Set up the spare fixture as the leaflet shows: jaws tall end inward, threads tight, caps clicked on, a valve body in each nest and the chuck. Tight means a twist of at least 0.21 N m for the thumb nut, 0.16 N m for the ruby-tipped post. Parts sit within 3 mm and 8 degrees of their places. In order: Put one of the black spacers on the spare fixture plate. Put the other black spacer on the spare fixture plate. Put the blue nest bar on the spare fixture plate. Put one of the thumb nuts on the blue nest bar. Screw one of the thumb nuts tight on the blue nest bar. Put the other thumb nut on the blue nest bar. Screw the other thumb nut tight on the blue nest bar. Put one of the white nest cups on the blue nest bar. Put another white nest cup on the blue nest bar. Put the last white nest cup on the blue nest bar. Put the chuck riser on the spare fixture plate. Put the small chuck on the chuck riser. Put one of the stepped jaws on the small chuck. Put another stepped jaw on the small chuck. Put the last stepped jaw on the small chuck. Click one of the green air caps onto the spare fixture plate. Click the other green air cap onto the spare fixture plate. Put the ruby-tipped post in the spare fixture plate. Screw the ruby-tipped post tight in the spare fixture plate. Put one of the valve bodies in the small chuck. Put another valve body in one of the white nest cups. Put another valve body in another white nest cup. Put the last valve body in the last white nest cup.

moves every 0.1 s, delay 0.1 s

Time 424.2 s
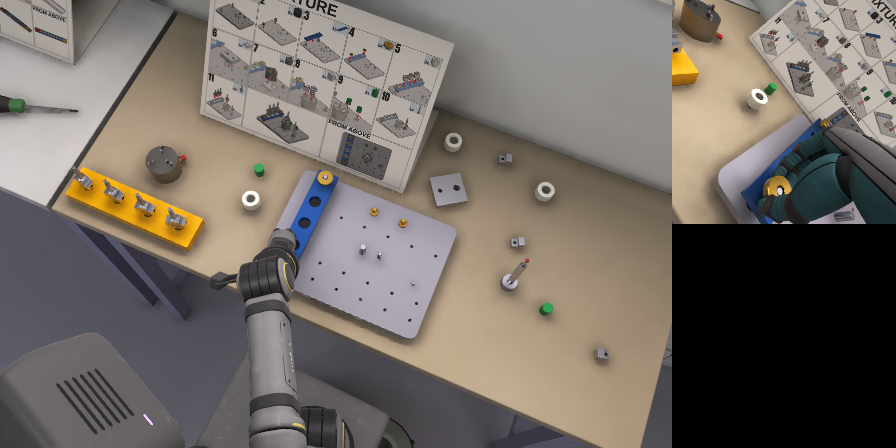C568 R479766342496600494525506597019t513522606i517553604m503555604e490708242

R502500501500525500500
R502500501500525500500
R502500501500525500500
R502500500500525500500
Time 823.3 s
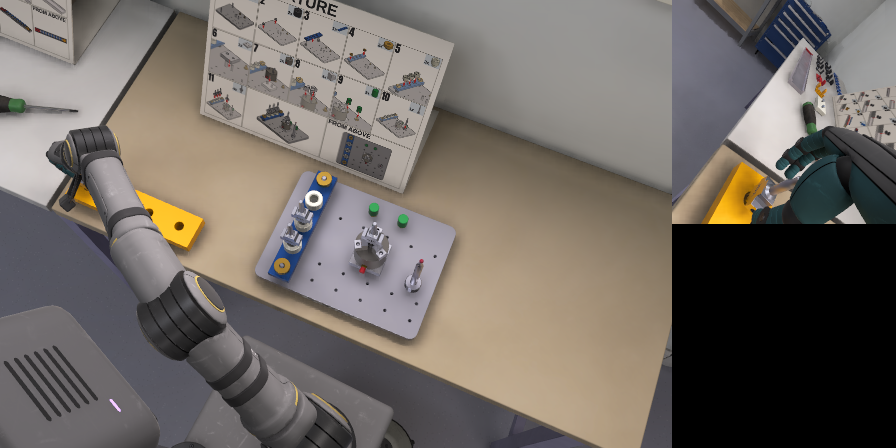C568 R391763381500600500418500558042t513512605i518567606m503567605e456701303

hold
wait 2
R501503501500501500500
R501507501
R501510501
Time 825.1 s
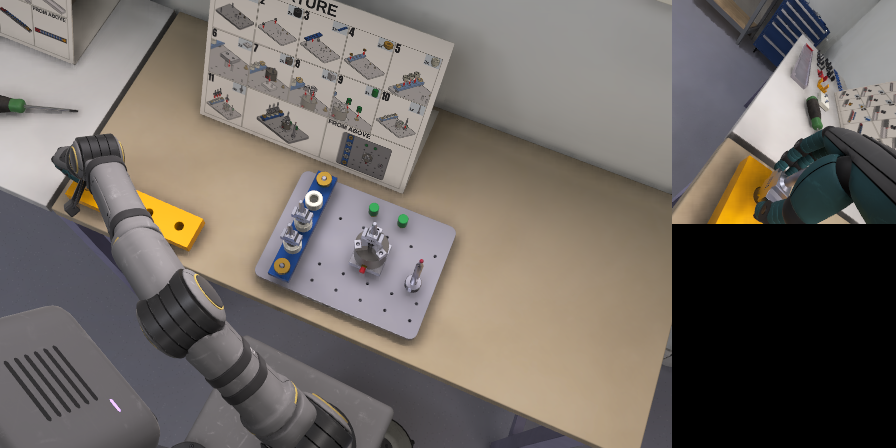C568 R391768382500600500419500559031t514518605i518562606m504563605e455702304

Rt501509498i500497499m500497500
Ri500496499m500496500
Rt500511498i500495499m500494499
Rt500512498i500494499
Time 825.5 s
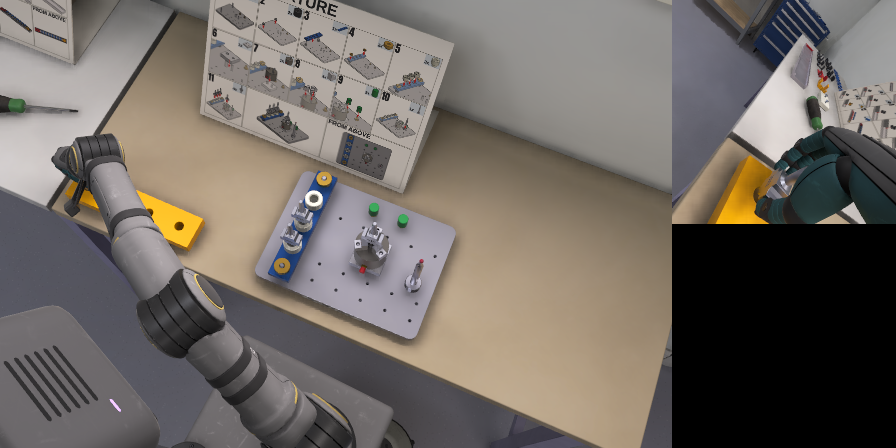C568 R391768382500600500419500559030t514520605i518563605m503562606e455702304

Rt500514497i500492498m500493497
Rt500515497i500491498m500492497
hold
hold
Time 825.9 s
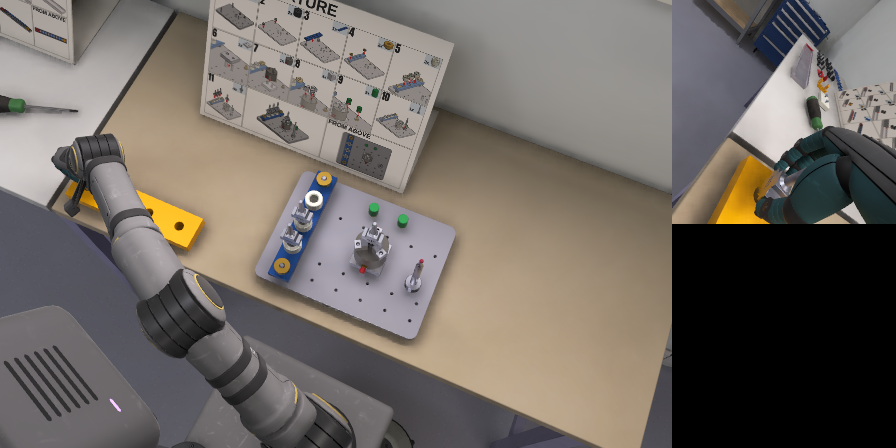C568 R391768382500600500419500559029t514520605i518561605m503561605e455702304

R501496500
R501492500
R501486500
R501481500
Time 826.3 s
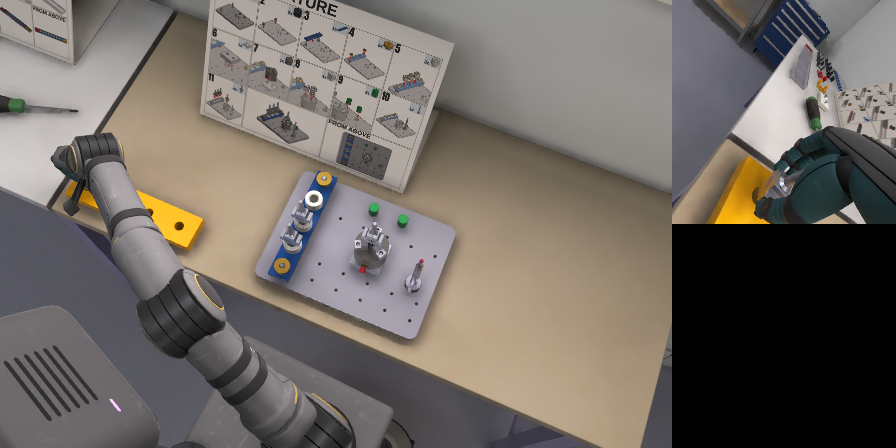C568 R391767382500600500419500559029t514520605i518561605m503561605e455702304

R503476500
R506473500
R515472500500499499500
R525473501
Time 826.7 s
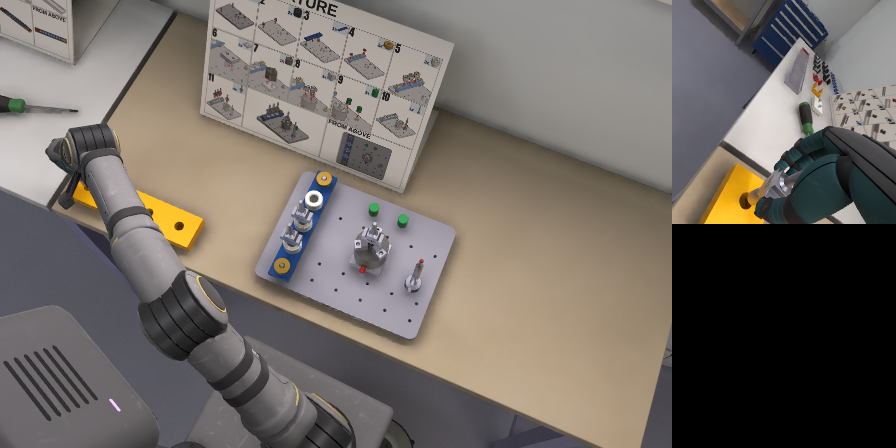C568 R391760382500600500419499559029t514520605i518561605m503561605e456700303

R537477501500497500500
R545481501500496500500
R553484501500496500500
R557487501500496500500
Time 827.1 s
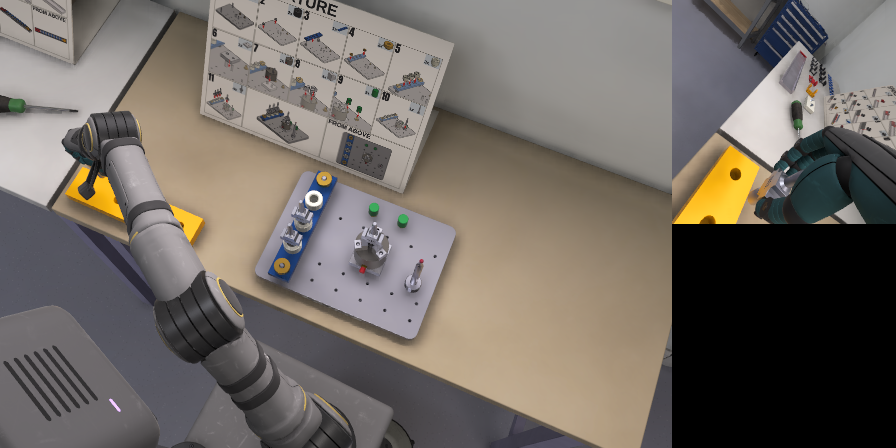C568 R403753382500600501418500557029t514520605i518561605m503561605e462695301

R560490500499495500500
R561493500499495500500
R561495499499495500500e523488492
R561496498500496500500
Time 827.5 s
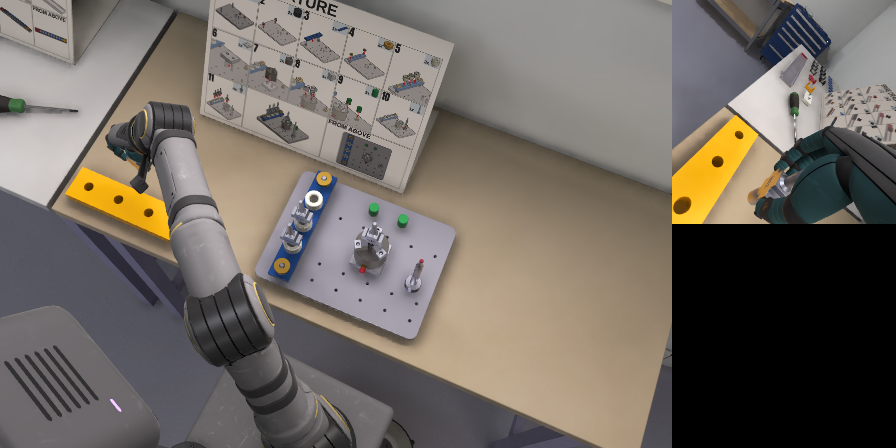C568 R422750382500600500415500552029t514520605i518561605m503561605e472689299

R561496497500496500500
R562497497500496500500
R562497497499496499500
R562497497499496499500
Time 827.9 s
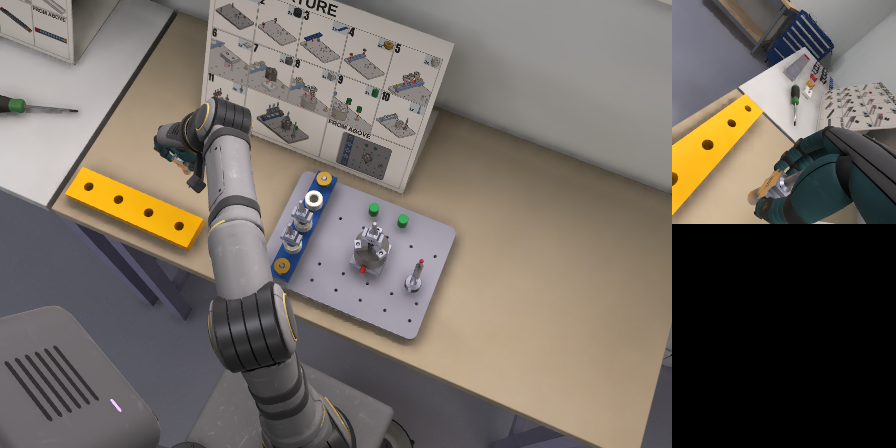C568 R444749381499600501412499548029t514520605i518561605m503561605e481685296

R561497497499496499500
R561497497500495500500
R561497497500495500500
R561496495500496500500
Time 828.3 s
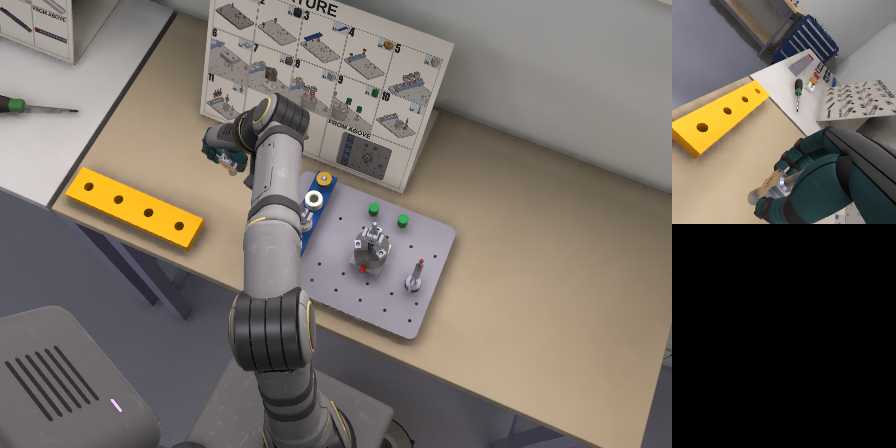C568 R463748380500600500410500543029t514520605i518561605m503561605e486684295

R558497492500497500500
R554498489
R548499486
R544499484
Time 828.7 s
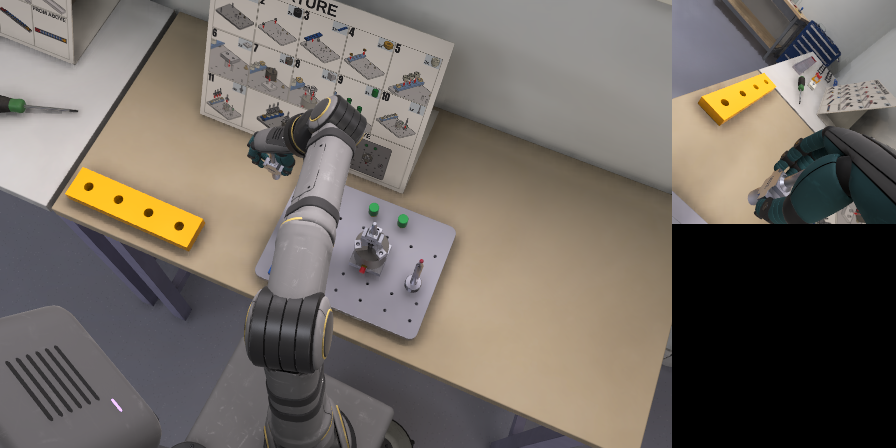C568 R481747377500600501409499541029t514520605i518561605m503561605e490683295

R538500483
R532502484
R522508488
R514513493
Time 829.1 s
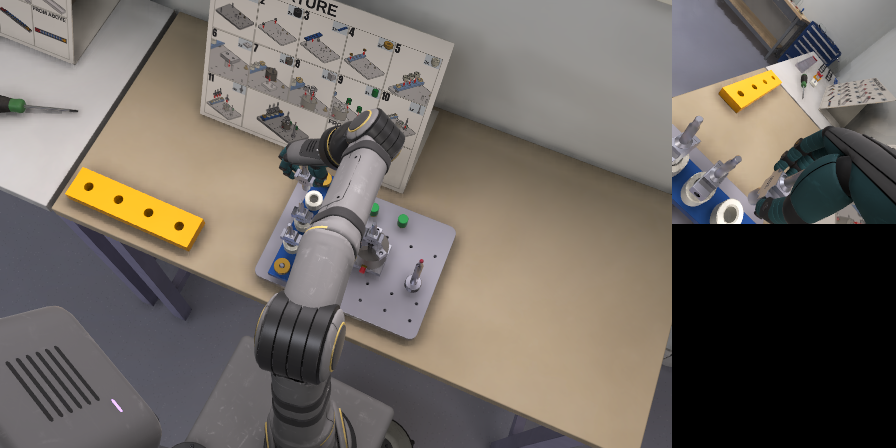C568 R492748372500600501409499541029t514520605i518561605m503561605e493682292

R507514497
R503513499
R502508500
hold
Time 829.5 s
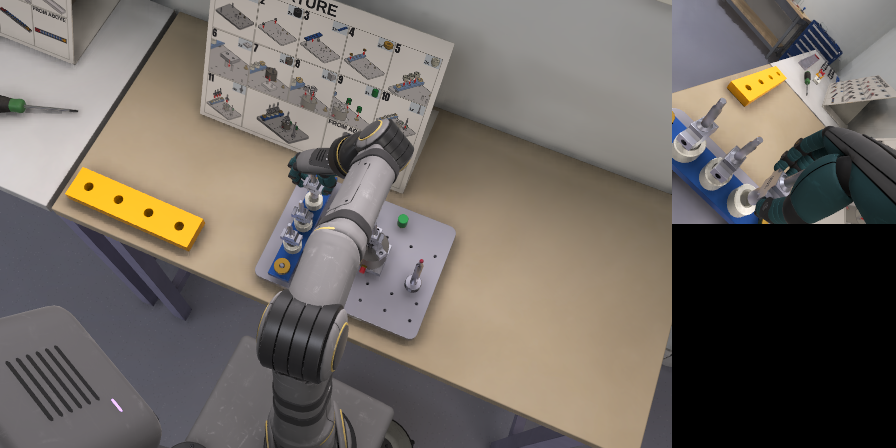C568 R494752371500600500409500541029t514520605i518561605m503561605e493682293

hold
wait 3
R500499499500497501500
R499500499500495501500e497502505
R499501499500495501500
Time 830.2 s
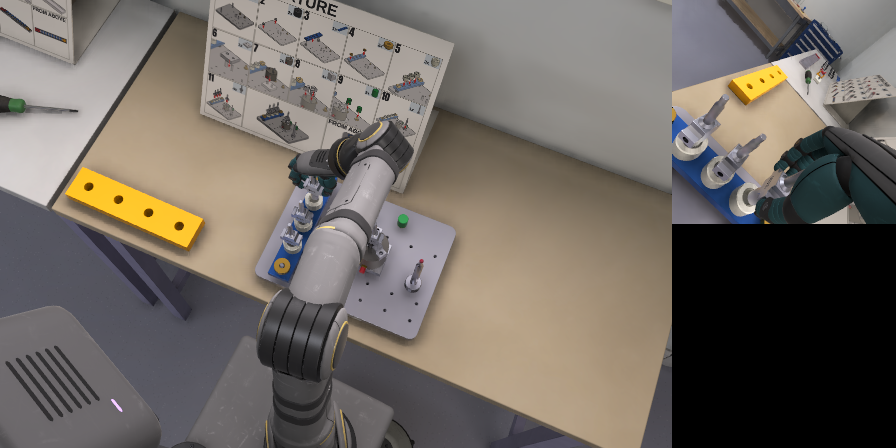C568 R494753371500600500409500540029t514520605i518561605m503561605e493683294

R500502500
R501502499500498501500
R501503500
R501504500
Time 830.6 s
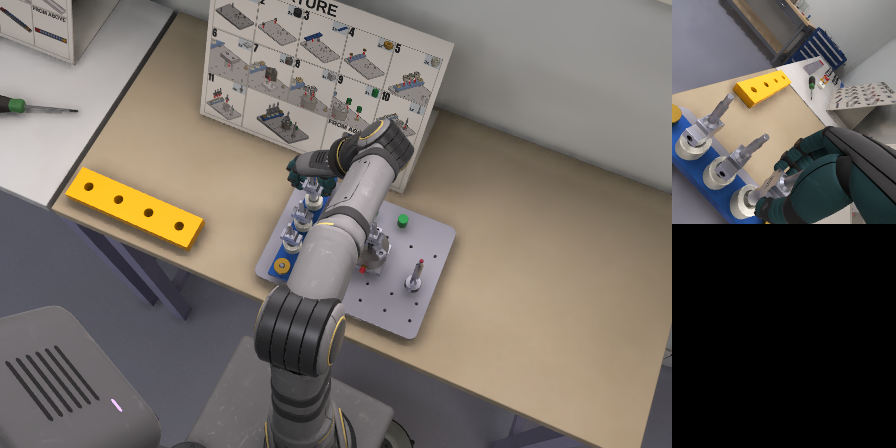C568 R493753371498600500407498536029t514520605i518561605m503561605e493683295

R501505500500500500500
R501506500
R500507499
R500507500
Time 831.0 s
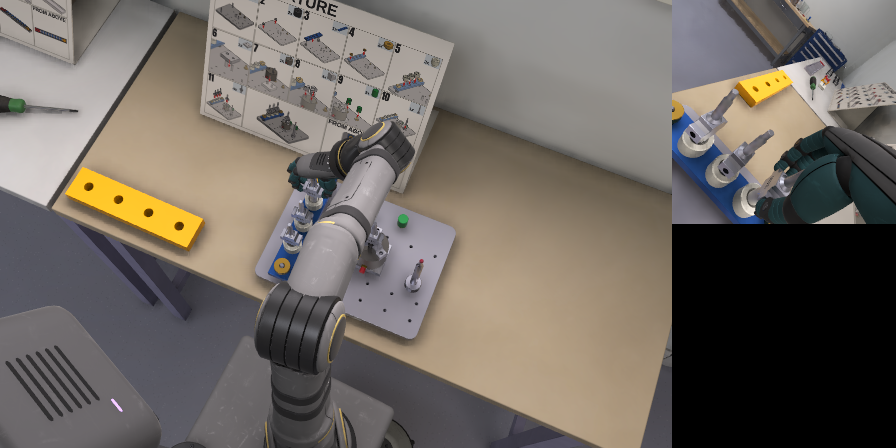C568 R493755371498600500407498536029t514520605i518561605m503561605e493683296

R500507500
R501505500
R501504500
hold
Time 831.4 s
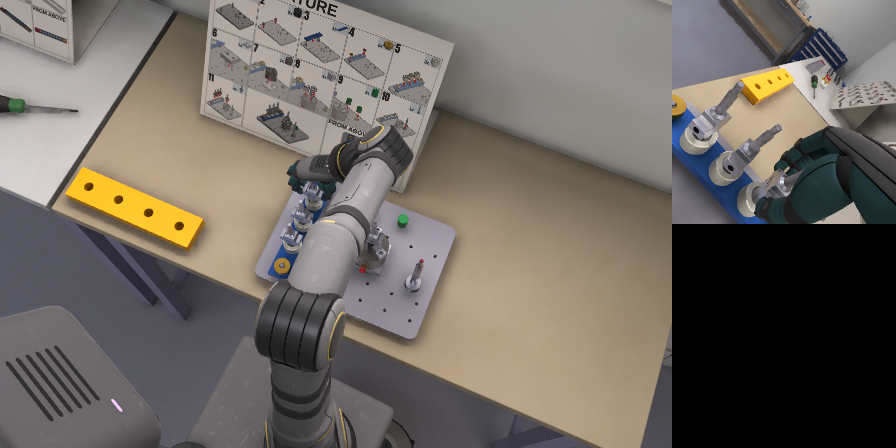C568 R493757371498600500407498536029t514520605i518561605m503561605e492684296

hold
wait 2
R500501500
hold
hold
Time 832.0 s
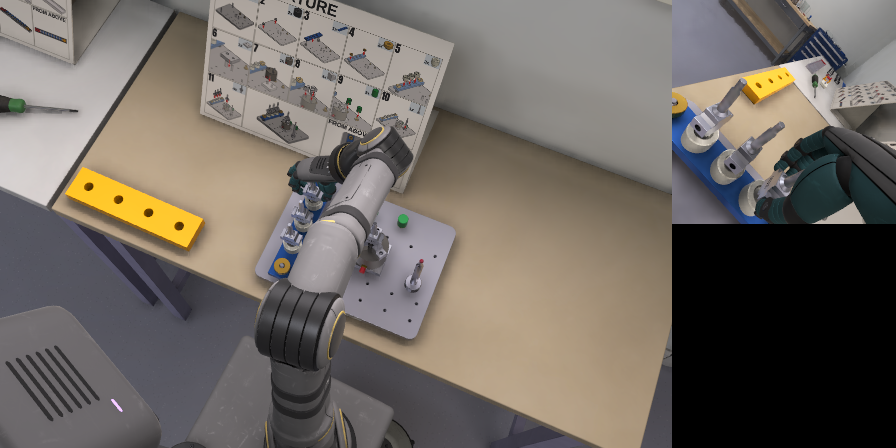C568 R493758371498600500407498536029t514520605i518561605m503561605e492684297

hold
R501500499
hold
hold
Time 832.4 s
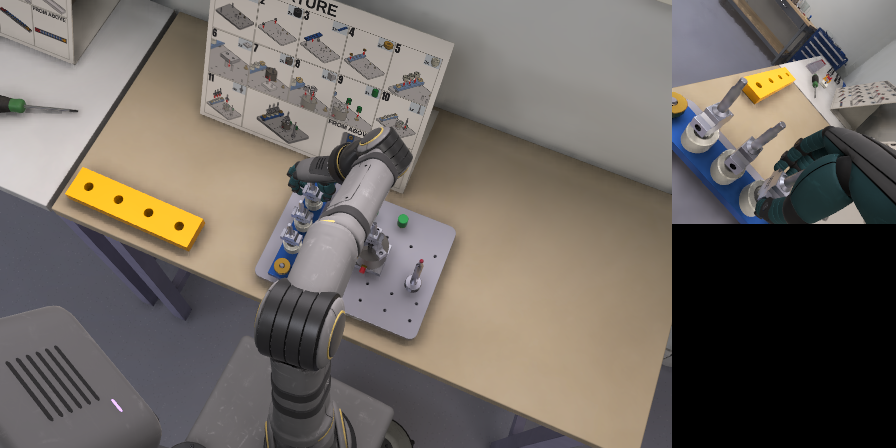C568 R493758371498600500407498536029t514520605i518561605m503561605e492684297

R501500500
hold
Rt499503499i500499500m501500500
Rt500501500i500499500m500500501
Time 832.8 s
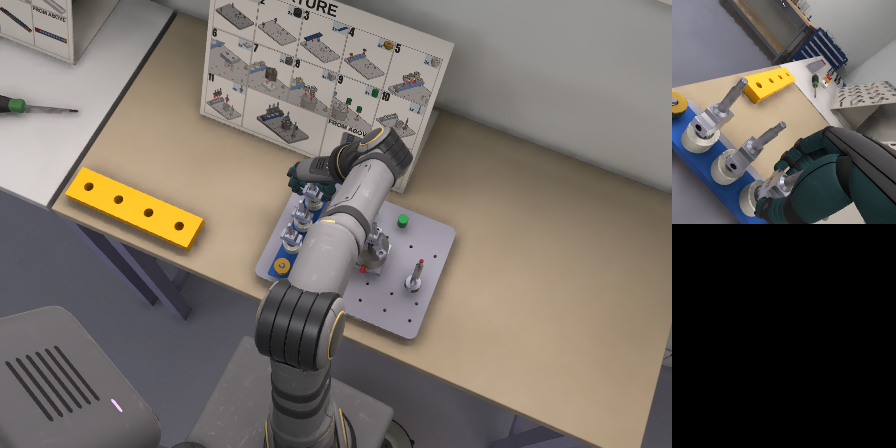C568 R493758371498600500407498536029t514520605i518561605m503561605e492684297

Rt500499500i500501500m499500500
Ri500501500m499500500
Rt500499500i500502500m500501499
Rt500498500i500502500m500503500
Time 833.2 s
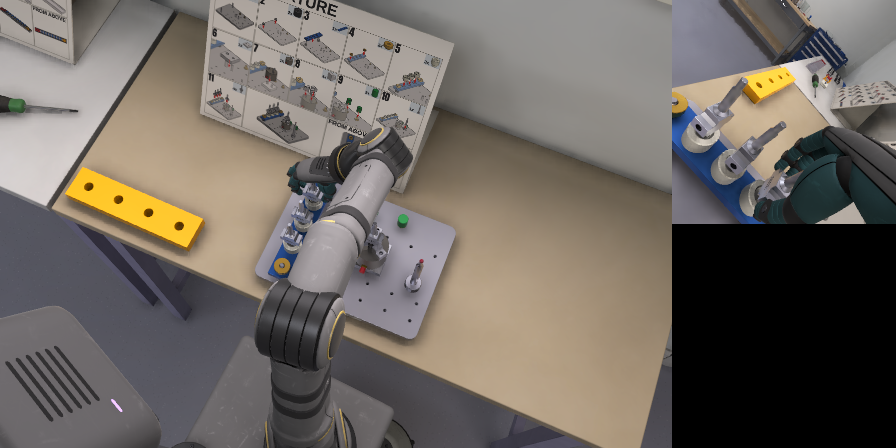C568 R493758371498600500407498536032t514518606i518563605m503562605e492684297

Rt500493499i500505500m501506500
Ri500505500
Rt499496499i500502500m500502500
Ri500499500m500499500
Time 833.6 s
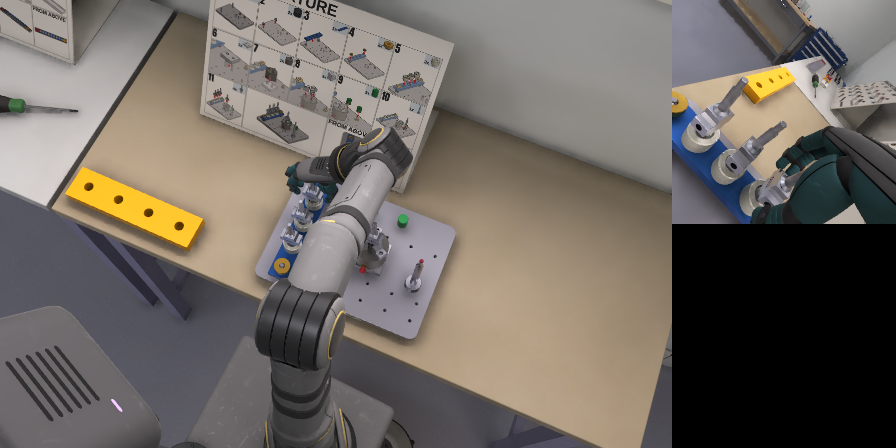C568 R493758371498600500407498536043t513511604i518567605m503567605e492684297

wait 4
R501496500
R501492500
R501485500
R501479500
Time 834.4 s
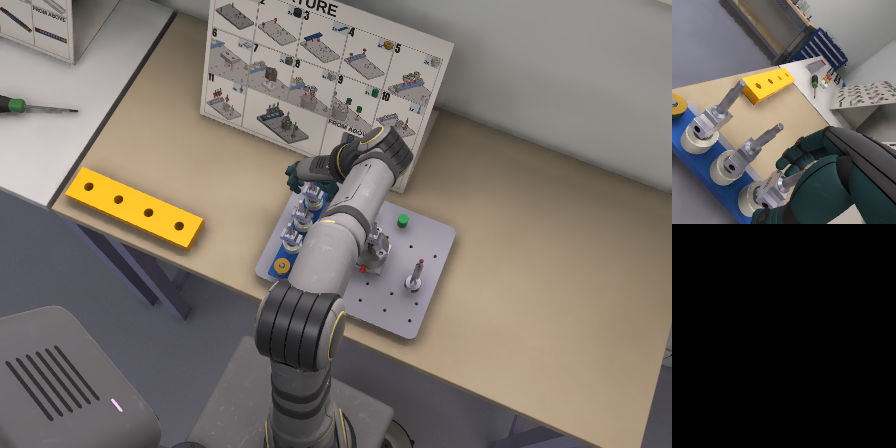C568 R493757371498600500407498536042t513512604i518566605m503566605e493684296

R501473500
R501468499
R501461500500500499500
R501458500
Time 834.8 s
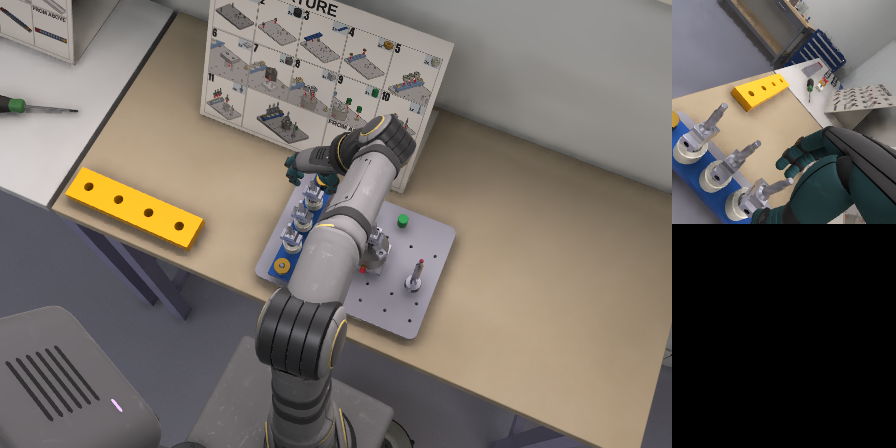C568 R493749371499600500407498536042t513512604i518566605m503566605e493683294

R501468500
hold
R501494500
hold
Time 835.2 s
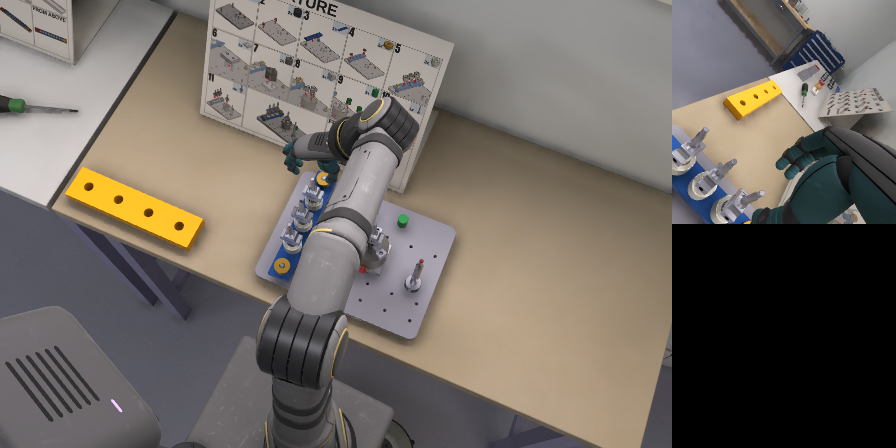C568 R493739371499600500407499536042t513512604i518566605m503566605e493682291

hold
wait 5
R497484498t500495500i500506500m500506500
R492469497t500489500i500511500m500511500
R480460494500501500500t500484500i500516500m500516500
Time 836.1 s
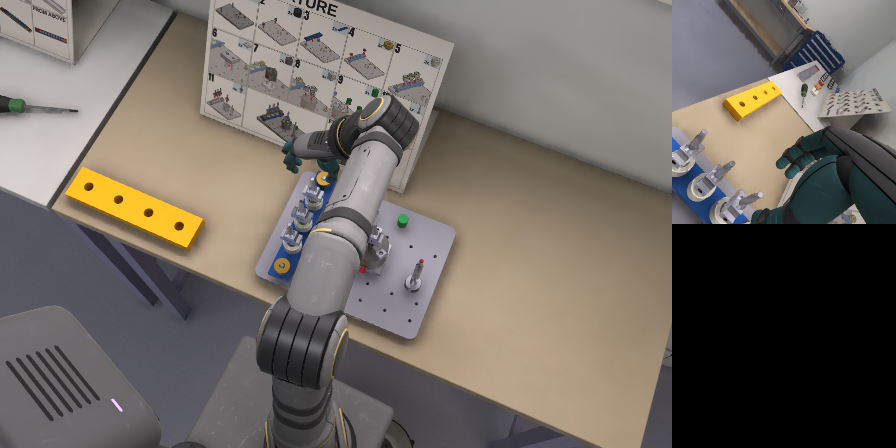C568 R492735371499600500407499536052t513507605i518572605m503572605e493682290

R469464491500502500500t500483499i500514500m500517500
R459474488t500487499i500510500m500513500
R453481486500503500500i500506499
R451486486
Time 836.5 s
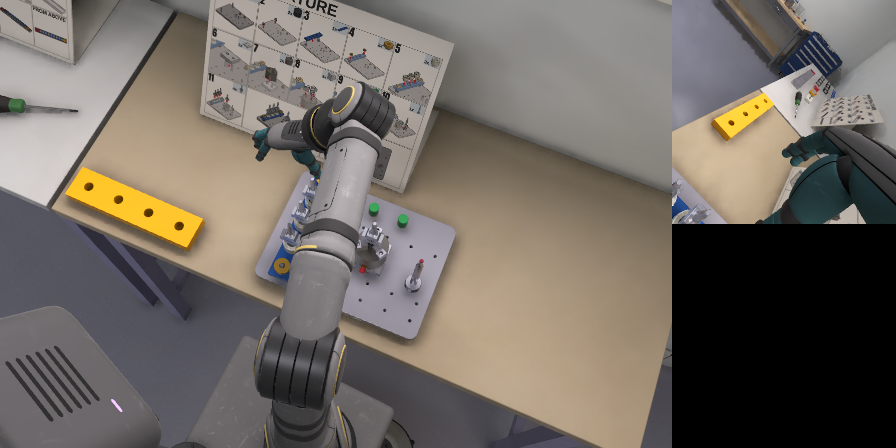C568 R483726368500600500407500537080t513490604i518587605m503588606e493680285

R450487486500503500500
R450488487
R452489488500503500500
R457490489
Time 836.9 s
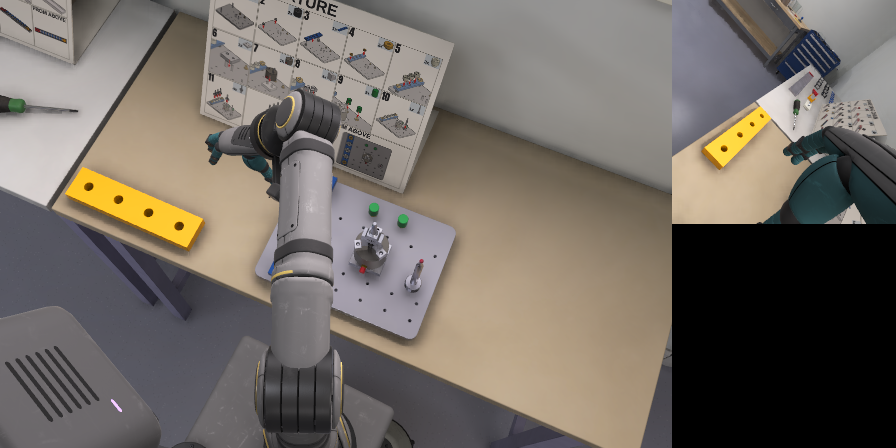C568 R466722364500600500408500540080t513489603i518589604m503590606e493679278

R462491491
R468492492500502501500
R474494493
R480495494
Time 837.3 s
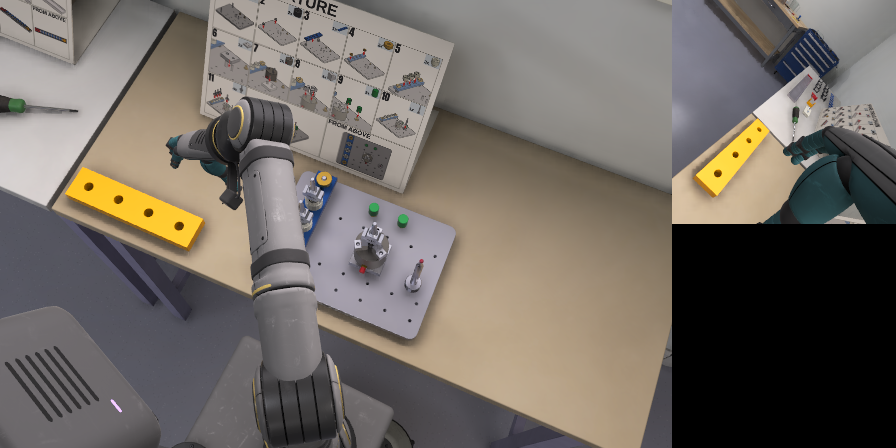C568 R454719360500600500409500542080t513489603i518589604m503590606e493679276

R486496496
R492497498
hold
hold
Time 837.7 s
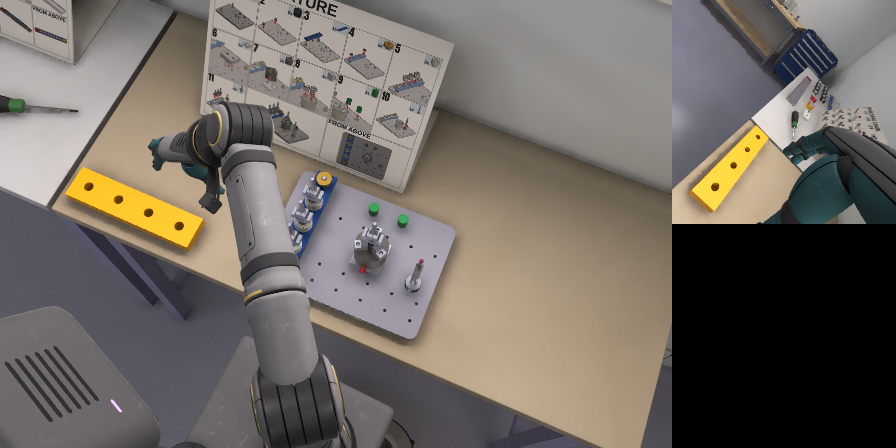C568 R449718359500600500410500543080t513489603i518589604m503590606e492679275

hold
R501500500
hold
hold
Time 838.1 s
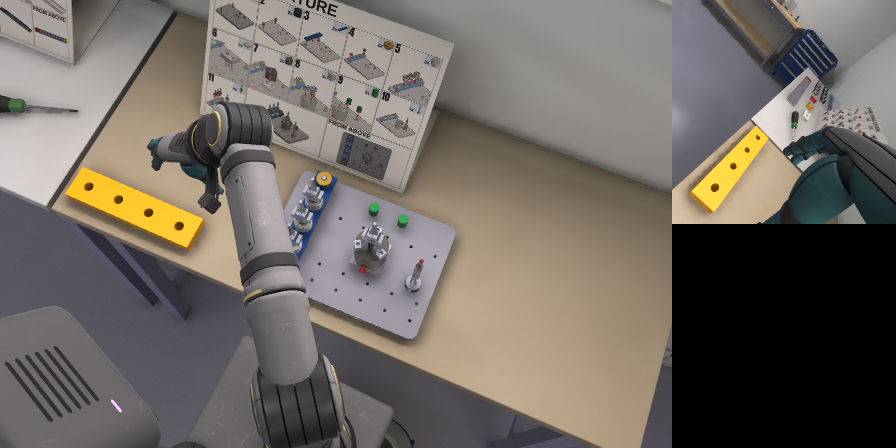C568 R449718359500600500410500543080t513489603i518589604m503590606e492679275

hold
hold
hold
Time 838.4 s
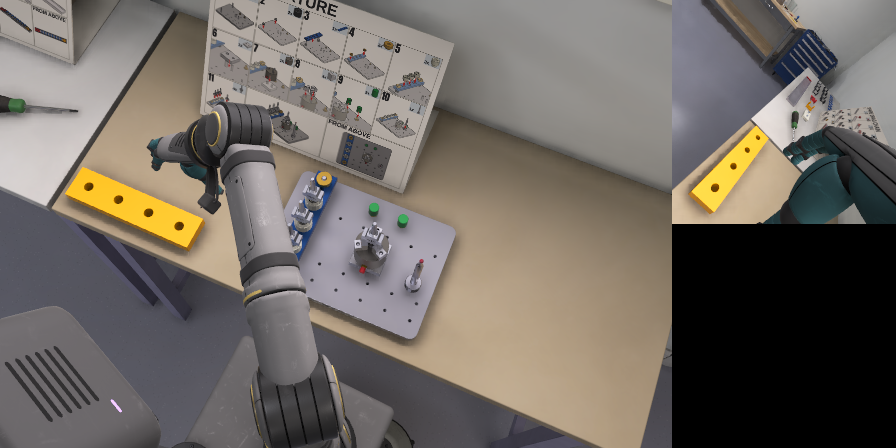C568 R449718359500600500410500543080t513489603i518589604m503590606e492679275

hold
hold
hold
hold
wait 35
done
